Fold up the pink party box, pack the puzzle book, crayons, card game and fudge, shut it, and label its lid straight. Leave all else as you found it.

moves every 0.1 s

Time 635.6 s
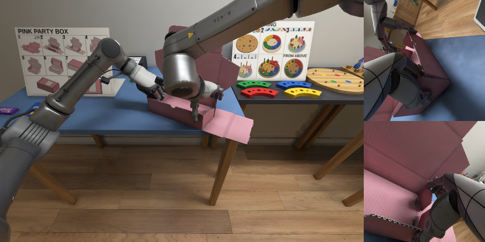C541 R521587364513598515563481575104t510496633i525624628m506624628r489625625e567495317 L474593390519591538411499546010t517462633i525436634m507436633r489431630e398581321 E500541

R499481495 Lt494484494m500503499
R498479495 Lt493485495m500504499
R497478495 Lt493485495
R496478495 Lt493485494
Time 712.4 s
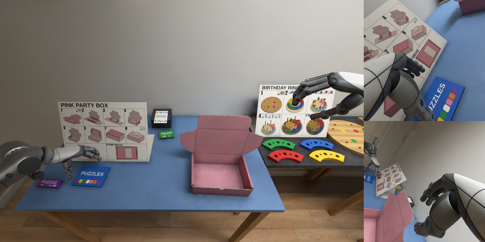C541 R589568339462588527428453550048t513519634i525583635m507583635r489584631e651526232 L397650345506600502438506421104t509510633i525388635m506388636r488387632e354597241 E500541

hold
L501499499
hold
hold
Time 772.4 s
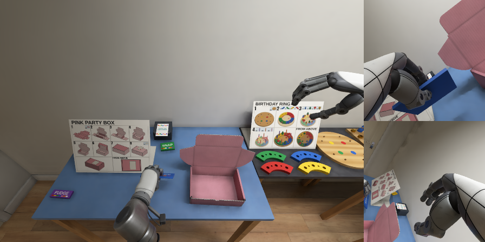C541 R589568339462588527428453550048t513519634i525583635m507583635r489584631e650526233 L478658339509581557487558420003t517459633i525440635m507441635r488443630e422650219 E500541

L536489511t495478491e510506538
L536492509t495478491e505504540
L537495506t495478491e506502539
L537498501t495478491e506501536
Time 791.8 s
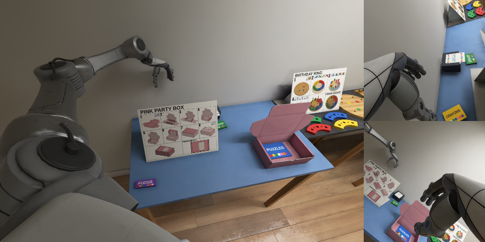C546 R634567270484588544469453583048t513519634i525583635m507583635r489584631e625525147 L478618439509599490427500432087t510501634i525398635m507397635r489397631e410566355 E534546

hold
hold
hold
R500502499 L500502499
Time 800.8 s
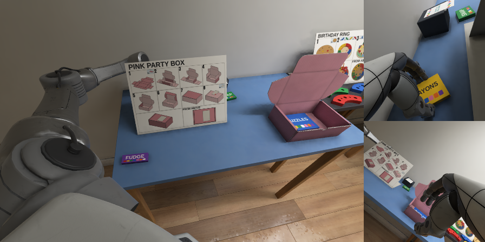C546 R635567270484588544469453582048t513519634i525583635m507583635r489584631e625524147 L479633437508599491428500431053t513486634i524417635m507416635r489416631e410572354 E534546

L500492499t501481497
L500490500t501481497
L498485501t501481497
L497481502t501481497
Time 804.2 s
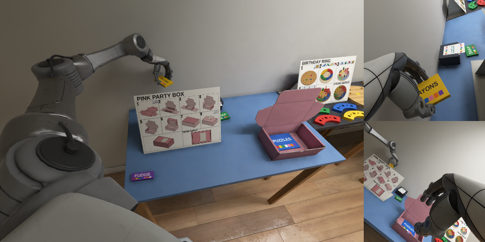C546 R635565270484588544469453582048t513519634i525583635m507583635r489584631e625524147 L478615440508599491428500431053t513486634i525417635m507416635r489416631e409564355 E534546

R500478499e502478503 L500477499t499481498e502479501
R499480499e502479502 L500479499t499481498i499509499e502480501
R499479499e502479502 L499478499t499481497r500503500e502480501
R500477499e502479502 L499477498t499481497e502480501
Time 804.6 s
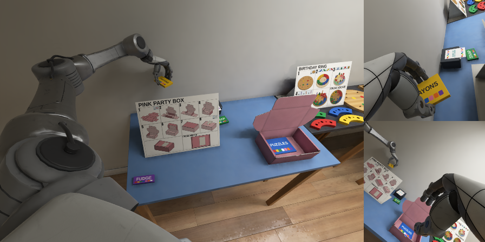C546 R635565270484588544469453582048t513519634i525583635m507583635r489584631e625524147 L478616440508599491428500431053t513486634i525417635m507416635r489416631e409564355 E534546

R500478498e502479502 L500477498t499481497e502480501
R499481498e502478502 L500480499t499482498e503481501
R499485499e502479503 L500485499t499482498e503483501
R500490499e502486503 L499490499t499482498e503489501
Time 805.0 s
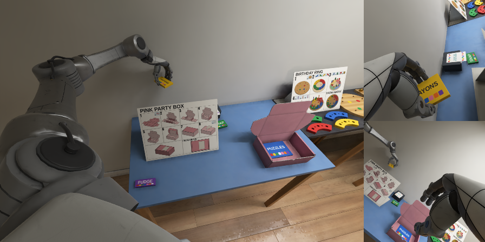C546 R635566270484588544469453582048t513519634i525583635m507583635r489584631e625524147 L478617440508599491428500431053t513486634i525417635m507416635r489416631e410564355 E534546

R500495499 L500494499t499481497
Lt499481497
Lt499481497
Lt499481497
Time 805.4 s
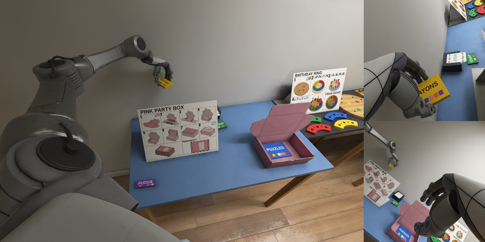C546 R635567270484588544469453583048t513519634i525583635m507583635r489584631e625524147 L478617440508599491428500431053t513486634i525417635m507416635r489416631e410565355 E534546

R499498498 L499498498t499481498
Lt499481498
L503496496503501497500t499481497
L508492493506502493500t499481497
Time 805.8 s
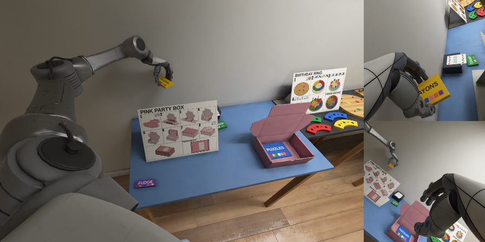C546 R635566270484588544469453582048t513519634i525583635m507583635r489584631e625524147 L479616439511599494427504432053t513486634i525417635m507416635r489416631e408565354 E534546

L509490491508502491500t498481497
L509490490508501491500t498482497
L509491490507501492500t498481497
L509491491507502492500t498481497
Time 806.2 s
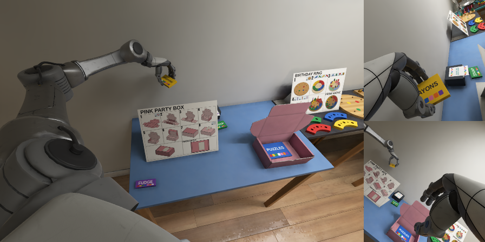C546 R635566270484588544469453582048t513519634i525583635m507583635r489584631e625524147 L484612436523597505427521435053t513486634i525417635m507416635r489416631e402566350 E534546

L510491491507503492500t498481497
L511492489508502491500t498481497
L511492488508502490500t498481497
L511491488508502490500t498482498
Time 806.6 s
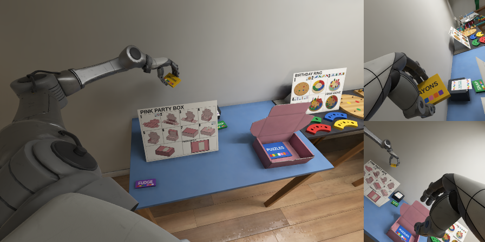C546 R635566270484588544469453582048t513519634i525583635m507583635r489584631e625524147 L489609432537592515429538441053t513486634i525417635m507416635r489416631e397571346 E534546

L510491490508502491500t498482498
L510492491508502491500t498481497
L511494490508503491500t498481497
L512495488508503491500t498481497
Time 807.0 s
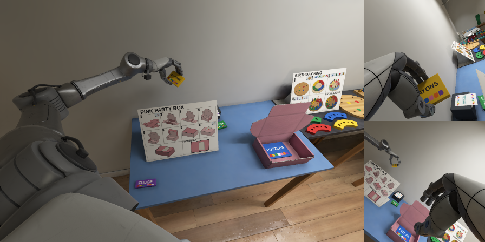C546 R635566270484588544469453582048t513519634i525583635m507583635r489584631e625524147 L494605428549584525433554449053t513486634i525417635m507416635r489416631e395580342 E534546

L516494485508502491500t498481497
L520494481509502491500t498481497
L523494475508502492500t498481497
L525495469506501493500t498481497
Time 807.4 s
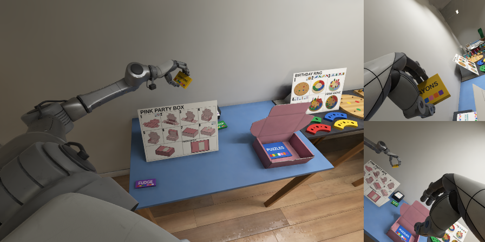C546 R635566270484588544469453582048t513519634i525583635m507583635r489584631e625524147 L504603420559574533440567458053t513486634i525417635m507416635r489416631e395591337 E534546

L526497465505500494500t498481497
L527499464504501495500t498481497
L525501467503501497500t498481497
L522501471t498481497
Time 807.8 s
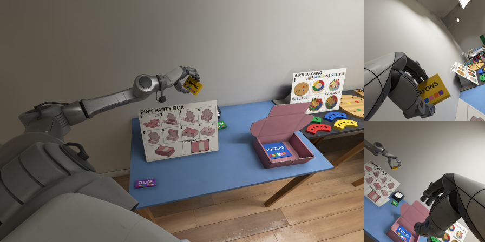C546 R635566270484588544469453582048t513519634i525583635m507583635r489584631e625524147 L515603406563568537444573462053t513486634i525417635m507416635r489416631e394591336 E534546

L517500477500500500500t498481497
L511500485498500501500t498482497e501463516
L507501489498500502500t498482497
L505501490498500503500t498481497i500509499
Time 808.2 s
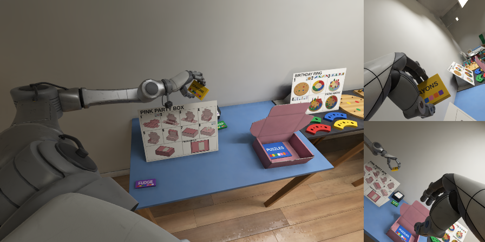C546 R635567270484588544469453582048t513519634i525583635m507583635r489584631e625524147 L520604399562570536442571460053t513486634i525417635m507416635r489417631e394576342 E534546

L506503488497499503500t498481498
L508503486497499503500t498482498
L509504484497499504500t498482498
L509505483497499504500t498481497
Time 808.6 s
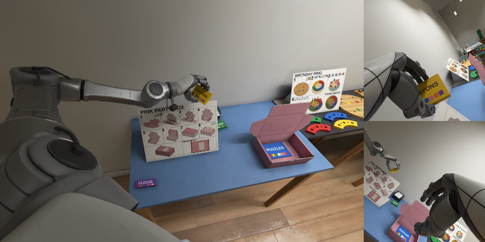C546 R635567270484588544469453583048t513519634i525583635m507583635r489584631e625524147 L524606393557575533440566455053t513486634i525417635m507417635r489417631e397566347 E534546

L511506481496498504500t498481497
L514507478495498505500t498481497
L516508475495498506500t498482497
L516509474495498506500t498482497e522494515
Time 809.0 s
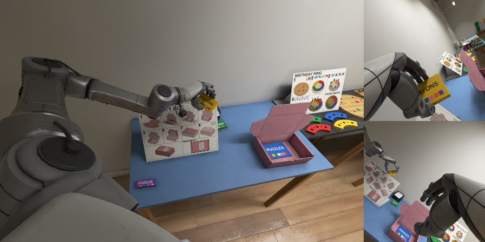C546 R635567270484588544469453583048t513519634i525583635m507583635r489584631e625524147 L530610384551581529437558449053t513486634i525417635m507417635r489416631e403562351 E534546

L518510471495497507500t498482497
L521511468494497508500t498482498
L522513465493497508500t498482498
L522514464493497508500t498482498e538510517
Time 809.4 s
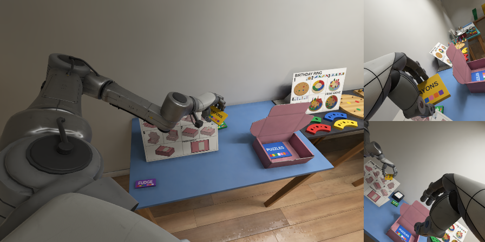C546 R635567270484588544469453582048t513519634i525583635m507583635r489584631e625524147 L539616370540589523433545441053t513486634i525417635m507417635r489417631e414563358 E534546

L521514464493498507500t498482497r501504499e540509516
L521514466494498506500t498482497
L520516469494497505500t498482497
L520517470494497505500t498481497r500503500
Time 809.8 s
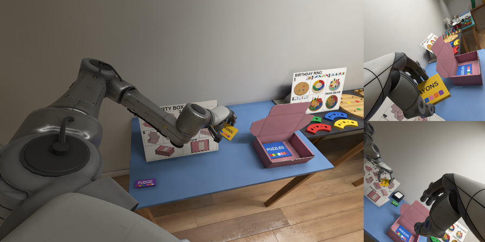C546 R635566270484588544469453582048t513519634i525583635m507583635r489584631e624524147 L547623355531594516432533434053t513486634i525417635m507417635r490417631e431569364 E534546

L519518472494497505500t498482498
L518518474495497504500t498482498e538517503
L520519472495497504500t498482498e541517501
L523520468494498504500t498482497e545520498
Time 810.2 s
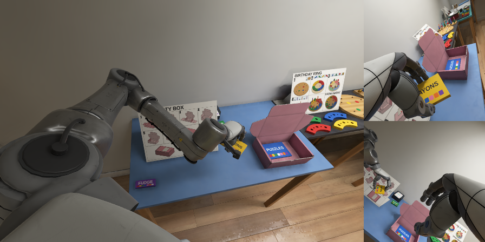C546 R634567270484588544469453582048t513519634i525583635m507583635r489584631e624524147 L556633343524597509433523429053t513486634i525417635m507417635r489417631e448578365 E534546

L522518469494498504500t498482497
L518516472495498504500t498482497
L516514474495497504500t498482498
L516514474495497504500t498482498e535514492
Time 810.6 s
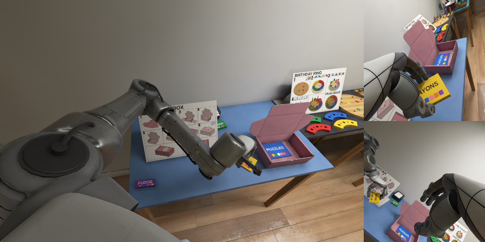C546 R634567270484588544469453582048t513519634i525583635m507583635r489584631e624524147 L565640330518598501435513425053t513486634i525417635m507417635r489417631e465586362 E534546

L516514473495498504500t498482498e534512490
L517515473495498504500t498482497e533514488
L516515474495498504500t498482497e531514487
L515514475496498504500t498482497e528514486
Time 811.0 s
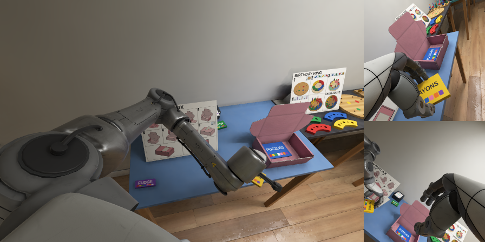C546 R634567270484588544469453582048t513519634i525583635m507583635r489584631e624524147 L572648319511599495437503422053t513486634i525417635m507417635r489417631e479593358 E534546

L510508482497498502500t498482497e519509490
L503503492t498482498
Lt498482498r500504499
Lt498482498
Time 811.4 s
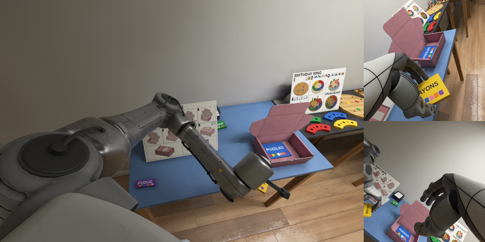C546 R634567270484588544469453582048t513519634i525583635m507583635r489584631e624524148 L574649315510599493438501421053t513486634i525417635m507417635r489417631e483595355 E534546

Lt498482497
Lt498481497r500503500
Lt498481497
L498499500t498482497
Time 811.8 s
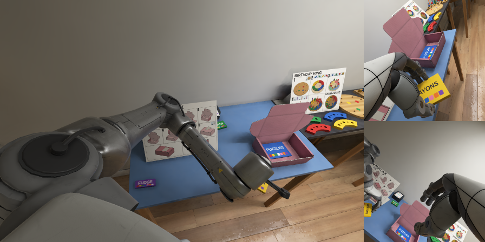C546 R634567270484588544469453582048t513519634i525583635m507583635r489584631e624524148 L574649315510599493438501421053t513486634i525417635m507417635r489417631e483595355 E534546

Lt498482497
Lt498482497r500504499
L498499500t498482498i499509499
Lt498482498
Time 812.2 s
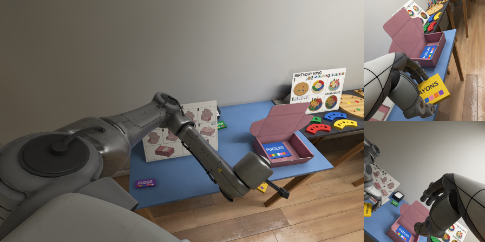C546 R634567270484588544469453582048t513519634i525583635m507583635r489584631e624524147 L574649315510599493438501421053t513486634i525417635m507417635r489417631e483595355 E534546

Lt498482497
Lt498481497r500503500 B501496503
Lt498481497 B503490508
Lt498481497 B505484513
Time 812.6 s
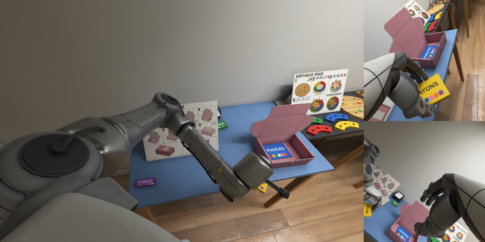C546 R635567270484588544469453582048t513519634i525583635m507583635r489584631e624524147 L574649315510599493438501421053t513486634i525417636m507417635r489417631e484595355 E535546

Lt498482497 B507479517
Lt498482497 B510473521
Lt498482497 B512468526
Lt498482497 B513463530
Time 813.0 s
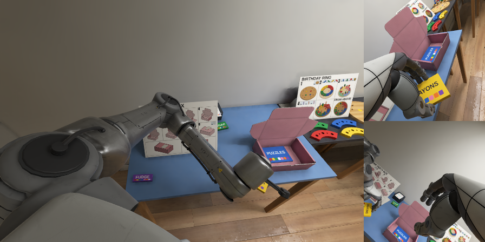C546 R635567270484588544469453582048t513519634i525583635m507583635r489584631e622524147 L574649315510599493438501421053t513486634i525417636m507417635r489417631e483595356 E534546

Lt498482497 B514458534
Lt498482497 B516454537
Lt498482498 B518450540
Lt498482498 B520447543
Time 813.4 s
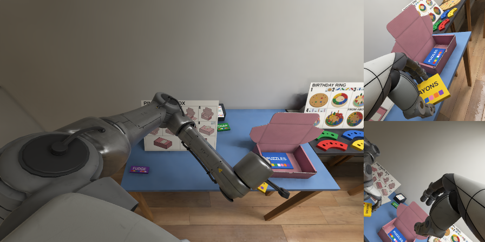C546 R635567270484588545469453582048t513519634i525583635m507583635r489584631e621524147 L574649316510599493438501421053t513486634i525417636m507417635r489417631e483595356 E535546

Lt498482498 B521444546
Lt498481497 B522441548
Lt499481497 B523439549
Lt499481497r500504499 B523438550
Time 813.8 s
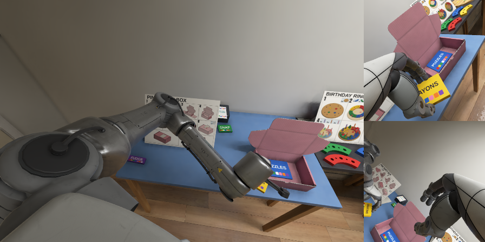C546 R634567270484588544469453582048t513519634i525583635m507583635r489584631e620524146 L574649316510599493438501421053t513486634i525417636m507417635r489417631e482595356 E534546

Lt499482497 B523438551
Lt499482497 B524437552
Lt499482497 B524437551
Lt499482497r500503500 B523438550
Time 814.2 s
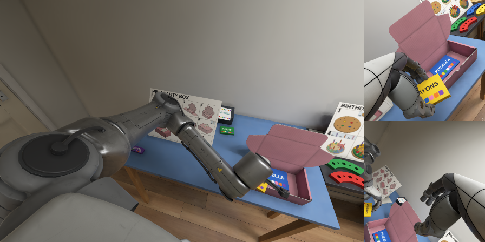C546 R634567270484588544469453582048t513519634i525583635m507583635r489584631e619524147 L574649316510599493438501421053t513486634i525417636m507417635r489417631e482595357 E534546

Lt499482498 B522440549
Lt499482498 B521442547
Lt499482498 B520445545
Lt499482497r500504499 B520447543
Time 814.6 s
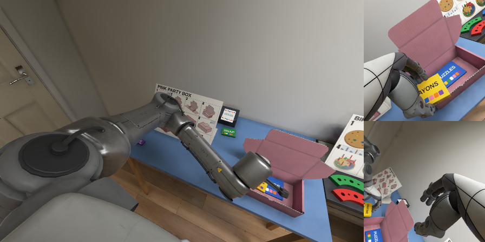C546 R634567270484588544469453582048t513519634i525583635m507583635r489584631e620524147 L573649316510599493438501421053t513486634i525417636m507417635r489417631e482595357 E534546

Lt499482497 B518451540
Lt499482497 B516455537
Lt499482497 B515459533
Lt499482498r500503500 B513463529
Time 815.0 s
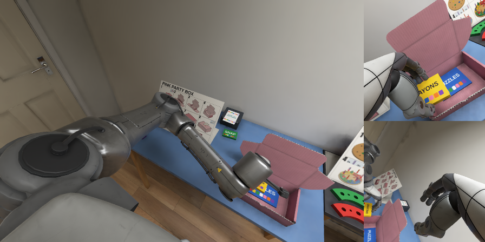C546 R634567270484588544469453582048t513519634i525583635m507583635r489584631e621524147 L573649316510599493438501421053t513486634i525417636m507417635r489417631e482595356 E534546

Lt499482498 B511469525
Lt499482498 B509474521
Lt499482497 B507480517
Lt499482497r500504499 B505486512
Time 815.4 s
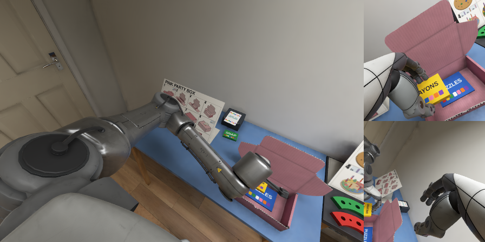C546 R634567270484588544469453582048t513519634i525583635m507583635r489584631e622524147 L573650316510599493438501421053t513486634i525417636m507417635r489417631e482595356 E534546

Lt499482497 B503491507
Lt499482498
Lt499482498
Lt499482498r500503500
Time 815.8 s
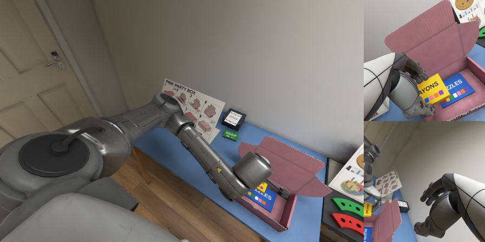C546 R634567270484588544469453582048t513519634i525583635m507583635r489584631e624524148 L573649316510599493438501421053t513486634i525417636m507417635r489417631e483595355 E534546

Lt499481497
Lt499481497
Lt499482497
Lt499482497r500504499
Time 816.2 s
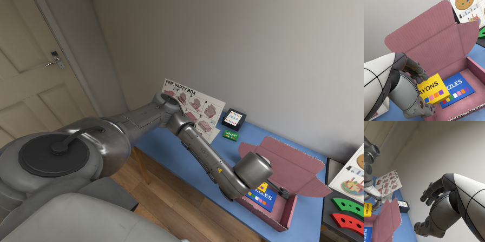C546 R634567270484588544469453582048t513519634i525583635m507583635r489584631e624524148 L574650315510599493438501421053t513486634i525417636m507417635r489417631e483595355 E534546

Lt499482497
Lt499482498
Lt499482498
Lt499482498r500503500 E495499
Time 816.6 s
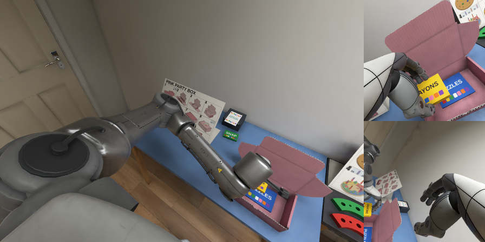C546 R634567270484588544469453582048t513519634i525583635m507583635r489584631e624524148 L574649316510599493438501421053t513486634i525417636m507417635r489417631e483595355 E534546

Lt499481497 E476497
Lt499481497 E445493
Lt499482497 E414489
Lt499482497 E395486
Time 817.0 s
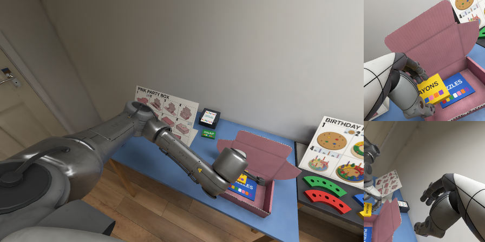C544 R621567301474588539450453572048t513519634i525583635m507583635r489584631e641525180 L551650331512599496459501409053t513486634i525417636m507417635r489417631e453596347 E520544

Lt499482498 E396486
Lt499482498 E416489
Lt499482498
Lt499482497
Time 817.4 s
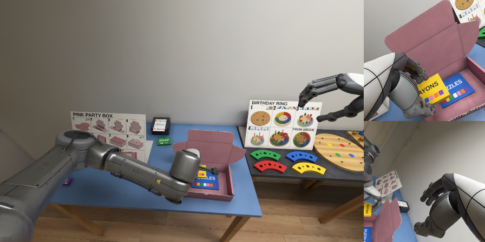C541 R591568337462588528428453551048t513519634i525583635m507583635r489584631e650526229 L515651341512599500492501400053t513486634i525417636m507417635r489417631e418597324 E501541

Lt499482497
Lt499482497
Lt499482498r500504499
Lt499482498
